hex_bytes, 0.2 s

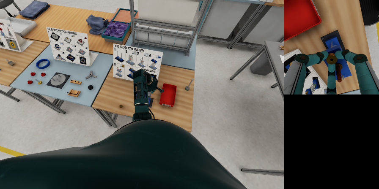R 55 762 449, 0 100 0, -93 0 -36, 19, tips 0 -18 152, 16 9 151, -16 9 151. Base. Camera 1720, 0 87 50, 100 0 0

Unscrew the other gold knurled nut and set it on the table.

80080080080180E7EFF8D80079683987A85285D78A85685C800800800
